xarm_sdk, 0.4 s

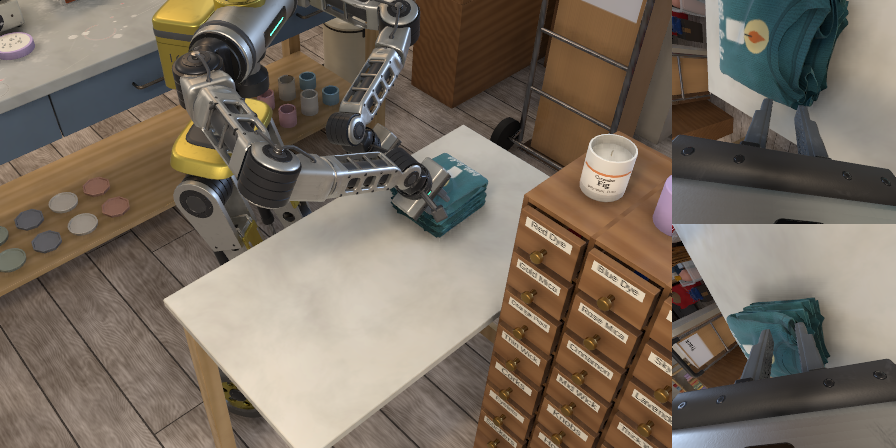R 485 -115 104, 29 52 -80, -46 -66 -59, 27. L 376 -44 104, 38 45 -81, -45 -67 -59, 28. Base. Camera 643 -1244 1139, -23 68 -70, 95 30 -2
right.set_servo_cartesian([485.1, -115.3, 103.8, -143.6, 2.9, -32.6])
right.set_gripper_position(210)
left.set_servo_cartesian([375.5, -43.5, 104.3, -144.0, -2.9, -36.0])
left.set_gripper_position(215)
base.move(0.0, 0.0, 0.0)

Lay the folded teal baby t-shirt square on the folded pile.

right.set_servo_cartesian([483.7, -118.7, 138.1, -155.8, 3.7, -32.0])
right.set_gripper_position(246)
left.set_servo_cartesian([372.4, -44.8, 138.2, -155.7, -4.0, -34.8])
left.set_gripper_position(250)
